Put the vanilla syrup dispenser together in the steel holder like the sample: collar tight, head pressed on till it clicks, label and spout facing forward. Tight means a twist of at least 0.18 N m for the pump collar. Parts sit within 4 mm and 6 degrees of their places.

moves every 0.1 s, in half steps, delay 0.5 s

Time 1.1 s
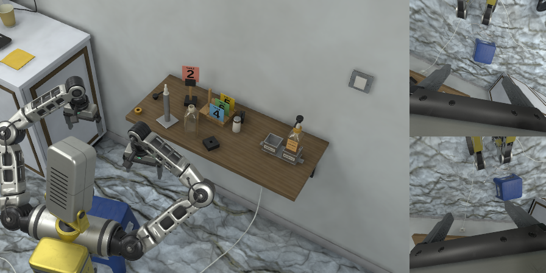C547 R449852528500600500404500526110e501831492 L391839570500600500403500526110e331818547

hold
R500498500 L500498500
R500490500e500490500 L500490500e500490500
R500480500e500480500 L500480500e500480500
R500472500e500470500 L500472500e500470500
R500464500e500464500 L500464500e500464500
R500456500e498458501 L500454500e502458499
R500448500e496454502 L500448500e505456497
R500452500e498456501 L500454500e504458498
R500460500e500460500 L500460500e500460500
R500462500e500462500 L500462500e498460501
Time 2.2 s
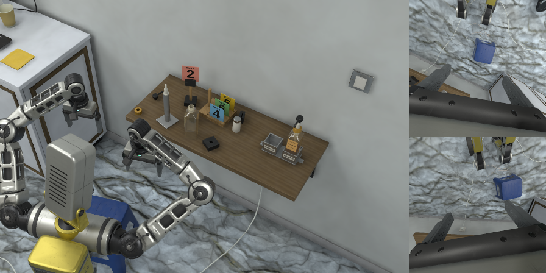C547 R449847528500600500404500526110e501824492 L391834570500600500403500526110e332812547

R500460500e500460500 L500460500e500460500
R500458500e500460500 L500458500e500460500
R500460500e500460500 L500460500e498460501
R500460500e500460500 L500460500e500460500
R500462500e500460500 L500462500e500460500
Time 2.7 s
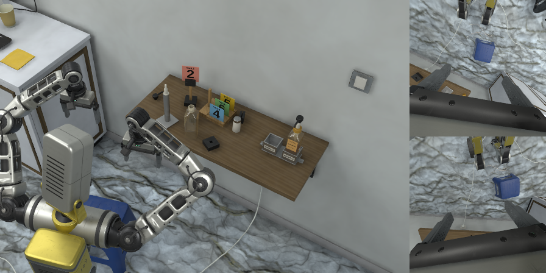C547 R449834528500600500404500526110e501813492 L391821570500600500403500526110e332800546

R500460500e500460500 L500460500e500460500
R500462500e500460500 L500462500e498460501
R500460500e500460500 L500460500e500460500
R500462500e500460500 L500462500e500462500
R500460500e500460500 L500460500e500462500
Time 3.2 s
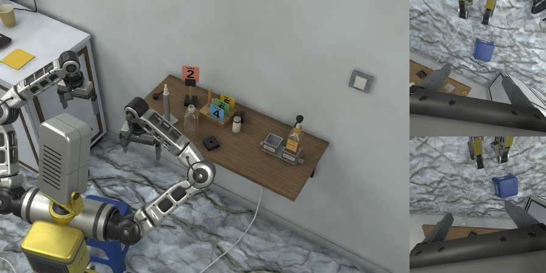C547 R449823528500600500404500527110e501801492 L391810570500600500403500526110e332789546

R500460500e500460500 L500460500e500460500
R500460500e500460500 L500460500e500460500
R500460500e500460500 L500460500e500460500
R500460500e500460500 L500460500e500460500
R500462500e500460500 L500462500e498460501
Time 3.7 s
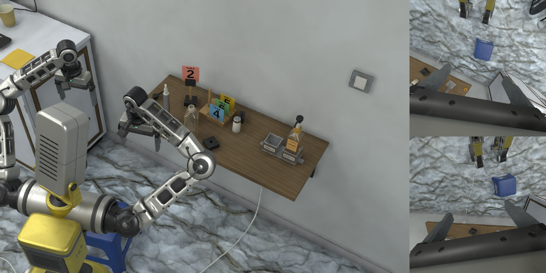C547 R449812528500600500404500526110e501790492 L391799570500600500403500526110e332778546

R500462500e500460500 L500462500e498460501
R500462500e500460500 L500462500e498460501
R500466500e502462499 L500466500e496462502
R500474500e504468498 L500474500e495466503
R500484500e502480499 L500484500e496478502
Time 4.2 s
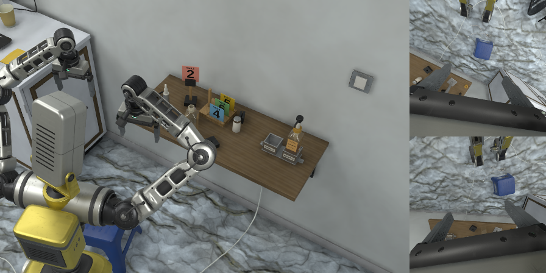C547 R449800528500600500404500526110e501779492 L391787570500600500403500526110e332766546

hold
hold
hold
hold
hold
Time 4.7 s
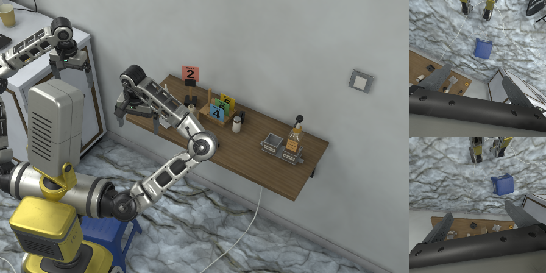C547 R449792528500600500404500526110e501771492 L391779570500600500403500526110e332758547

B500500496
B500500490
B500500482
B500500475
B500500468
B500500461
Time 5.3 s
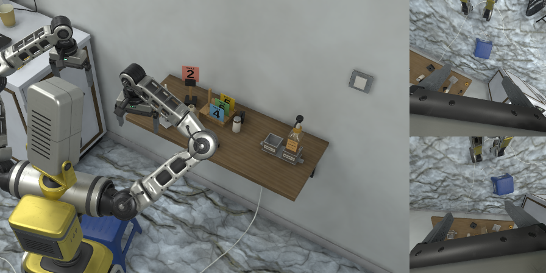C547 R449791528500600500404500526110e501770492 L391778570500600500403500526110e331757547

R502500499 L502500499 B500500455
B500500449
B500500443
B500500438
L502498499 B500500434
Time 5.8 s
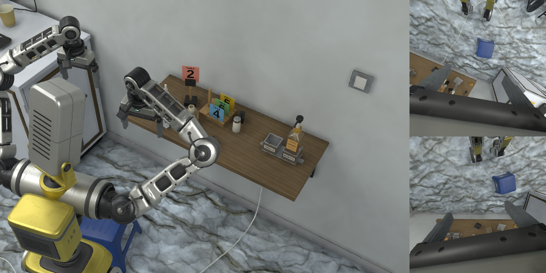C547 R454791522500600500406500535110e503770479 L400778569500600500406500535110e340757552

B500500430
B500500426
L500500500 B500500423
B500500421
R499498498 B500500419
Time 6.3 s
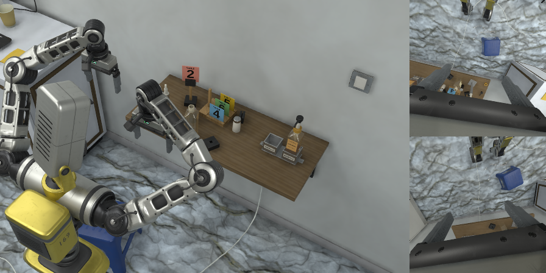C547 R464791506500600500416500555110e502770453 L422778564500600500416500554110e361757561

B500500418
B500500418
R500500500 B500500418
L500500500 B500500419
B500500421
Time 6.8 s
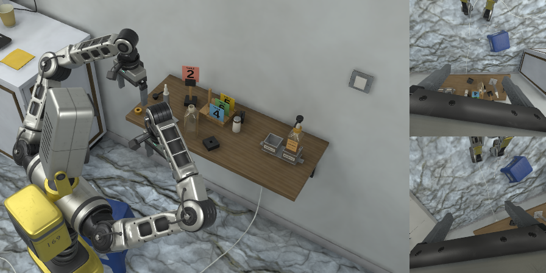C547 R472791482500600500436500577110e493770419 L448778549500600500435500576110e389757564

B500500424
B500500426
B500500430
B500500434
B500500438
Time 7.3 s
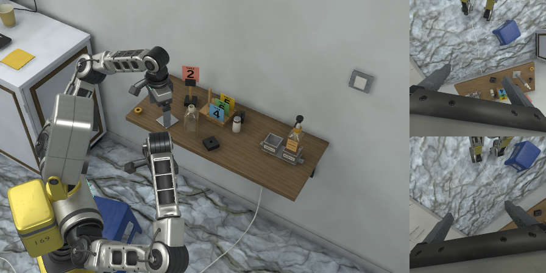C547 R472791455500600500463500593110e472770389 L470778526500600500462500593110e419757559

B500500443
B500500450
B500500456
R501500502 L499500503 B500500462
B500500468
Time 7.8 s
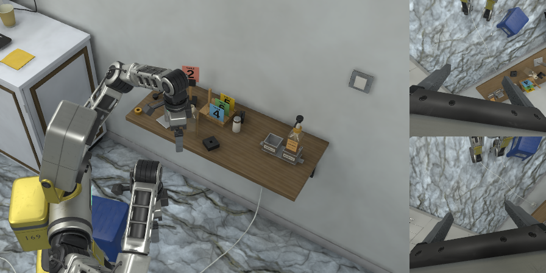C547 R465791433500600500489500599110e448770370 L483778502500600500489500599110e441757548

B500500475
B500500482
R501500502 L501500502 B500500490
hold
B505500505
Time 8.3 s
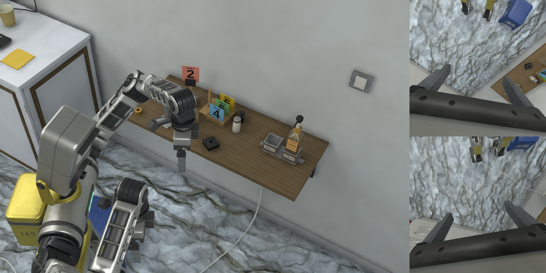C547 R457791420500600500507500600110e431770361 L487778485500600500506500600110e453757538

B511500514
B519500522
B525501530
B532501537
L502500504 B538501544
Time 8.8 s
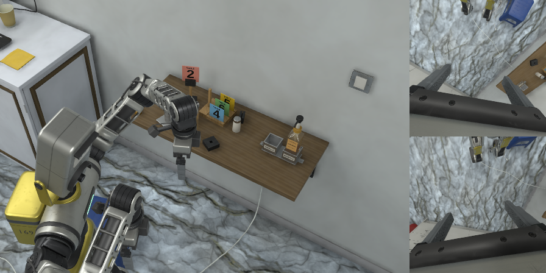C547 R455791417500600500511500599110e427770360 L488778480500600500511500599110e456757536

R503500501 B543502551
B548503558
R502500504 B553503563
B558504568
B561504572
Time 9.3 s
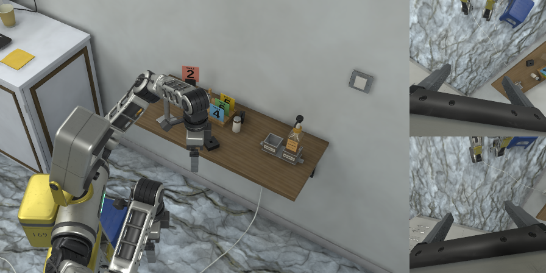C547 R474791424500600500500500600110e457770365 L499778491500600500500500600110e462757543

B563504575
L499500503 B565505578
B567505580
B568505581
B568505581
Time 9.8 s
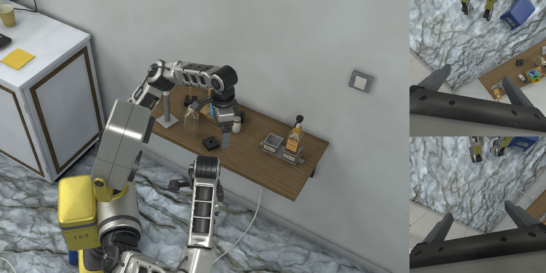C547 R511791446500600500477500597110e511770386 L520778517500600500476500597110e472757560

L498500501 B567505580
B566505578
B564505576
B561504573
R498500501 B558504569
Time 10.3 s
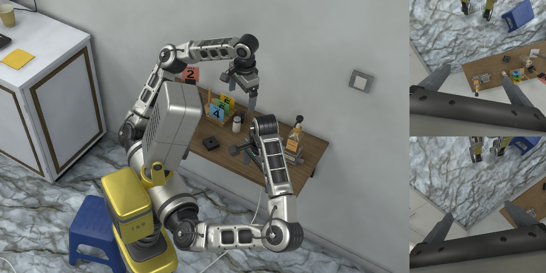C547 R549791486500600500448500586110e567770429 L536778556500600500448500585110e477757583

B554503564
B549502558
L499500498 B543502552
B538502545
B532501538
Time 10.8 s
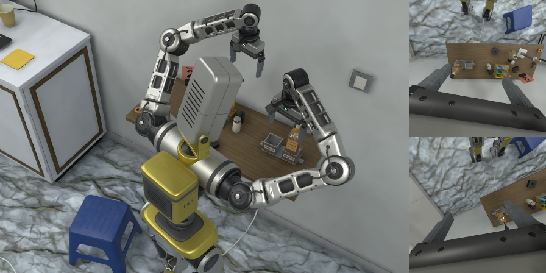C547 R573791534500600500426500567110e606770483 L539778597500600500425500566110e475757605

B526501531
R500500496 B519500523
B512500515
R500498496 L503498496 B506500507
hold
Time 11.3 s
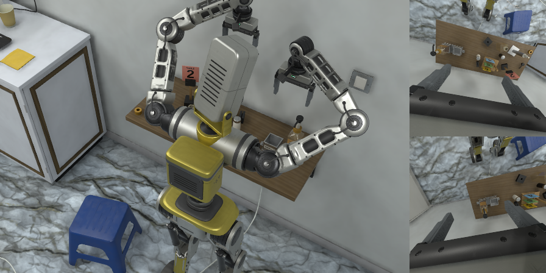C547 R580791570500600500414500550110e622770525 L535778625500600500413500550110e471757619

hold
hold
hold
hold
R501500478 L490504502500508500460
